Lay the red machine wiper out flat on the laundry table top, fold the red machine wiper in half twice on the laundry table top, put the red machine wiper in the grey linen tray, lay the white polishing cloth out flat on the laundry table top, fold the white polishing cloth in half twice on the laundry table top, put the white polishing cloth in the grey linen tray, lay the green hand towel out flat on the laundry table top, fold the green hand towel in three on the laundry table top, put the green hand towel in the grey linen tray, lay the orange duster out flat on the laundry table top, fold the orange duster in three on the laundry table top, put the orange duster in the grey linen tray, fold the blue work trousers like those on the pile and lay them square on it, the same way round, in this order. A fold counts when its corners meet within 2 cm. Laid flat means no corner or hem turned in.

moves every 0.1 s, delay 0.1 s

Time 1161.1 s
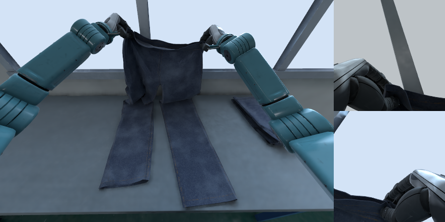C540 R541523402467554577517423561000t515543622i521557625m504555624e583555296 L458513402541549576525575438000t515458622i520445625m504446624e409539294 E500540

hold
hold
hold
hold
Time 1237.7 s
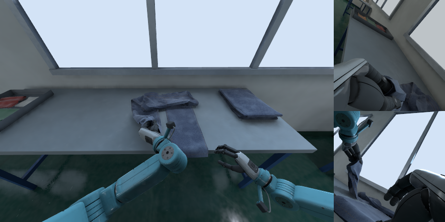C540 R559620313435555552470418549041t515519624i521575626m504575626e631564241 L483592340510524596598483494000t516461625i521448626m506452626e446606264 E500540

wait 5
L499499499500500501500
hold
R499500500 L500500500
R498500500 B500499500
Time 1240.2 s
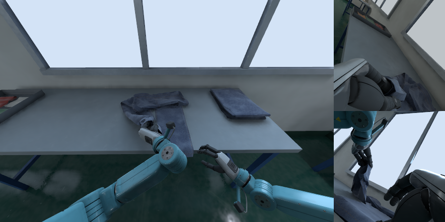C540 R539620313435555552470418549041t515519624i521575626m504575626e626572245 L483592340510524596598483494000t516461625i521448626m506452626e444606264 E500540

R485500500 B500486500
R487500500 B501487500
R487499500 B501488500
R488500500 B500489500
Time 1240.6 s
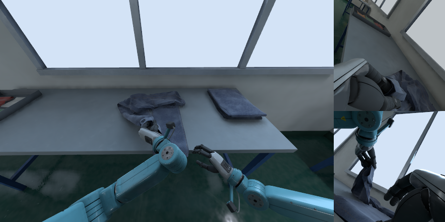C540 R533620313435555552470418549041t515519624i521575626m504575626e624576246 L483592340510524596598483494000t516461625i521448626m506452626e445606264 E500540

R490500499 B500490500
R492500499 L500499499 B500492499
R494500500 B500494499
R495500500 B500495500
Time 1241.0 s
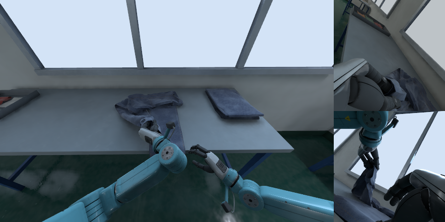C540 R529620313435555552470418549041t515519624i521575626m504575626e622579247 L483592340510524596598484494000t516461625i521448626m506452626e445606264 E500540

hold
R499500500
hold
hold
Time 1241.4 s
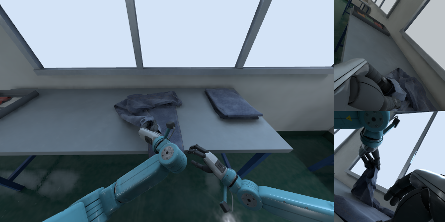C540 R528620313435555552470418549041t515519624i521575626m504575626e622579247 L483592340510524596598483494000t516461625i521448626m506452626e445606264 E500540

hold
hold
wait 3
L502502499500502507500
L504504498500505514500
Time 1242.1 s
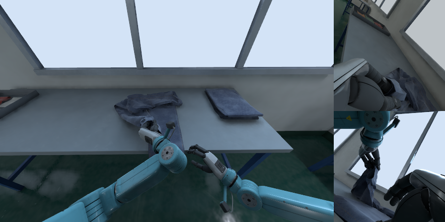C540 R528620313435555552470418549041t515519624i521575626m504575626e622579247 L483592340510525596599484494000t516461625i521448626m506452626e445606264 E500540

L505505497500506517500
L505504497500506517500e492501498
L506504497500507517500e495503494
L506505497500507518500
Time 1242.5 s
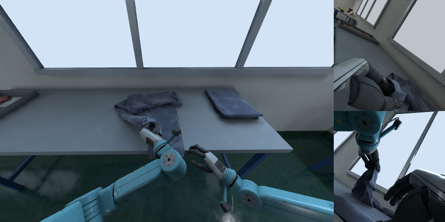C540 R528620313435555552470418549041t515519624i521575626m504575626e622579247 L485594339512527595599508485000t516461625i521448626m506452626e442607264 E500540

L506505498500506518500
L506505498500506517500
L506505498500506517500
L506505497500506517500
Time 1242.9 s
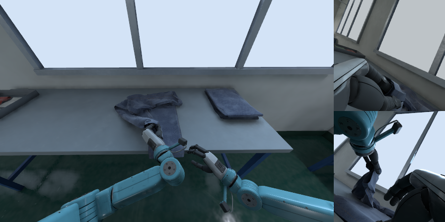C540 R528620313435555552470418549041t515519624i521575626m504575626e622579247 L488597338513531594592533477000t516461625i521448626m506452626e438607264 E500540

L506504497500507517500
L505504497500507517500
L505504497500506517500e489496506
L505505498500506517500e490496507
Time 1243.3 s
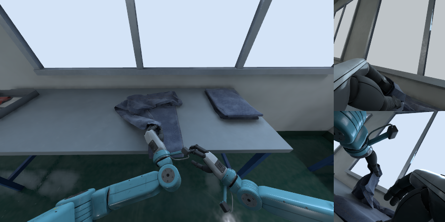C540 R528620313435555552470418549041t515519624i521575626m504575626e622579247 L490599337513534593578554469000t517461625i521448626m506452626e434606265 E500540

L506505498500506517500e490496505
L506505497500507516500e490496504
L506507494500507515500
L506511493501507515500
